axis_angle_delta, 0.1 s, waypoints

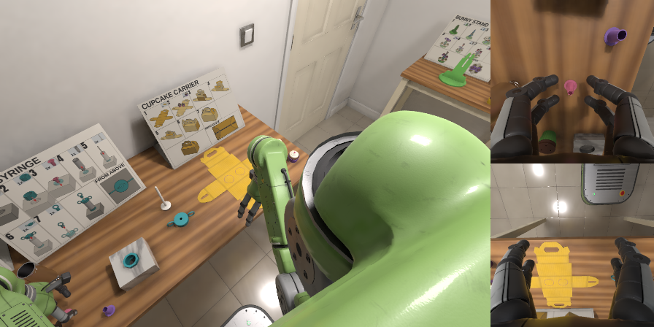R 318 -331 153, 0 0 -100, 0 100 0, 126, tips 18 -74 147, 18 74 147, -18 74 147, -18 -74 147. L 495 273 58, 0 0 -100, -100 3 0, 42, tips 19 29 147, 18 -29 146, -18 -29 146, -18 29 146. Base. Camera 88 -51 824, 46 -42 -79, -67 -74 0

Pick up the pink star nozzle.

right position: 0.0 0.0 0.0
left position: 0.2 0.1 -1.1; rotation: 0.06 0.07 -1.00 0.9; gripper: 3.3; thumb: 0.0 -0.6 0.0; index: 0.0 0.4 0.0; middle: 0.0 0.5 0.0; ring: 0.0 -0.5 0.0
base: 0.0 0.0 0.0
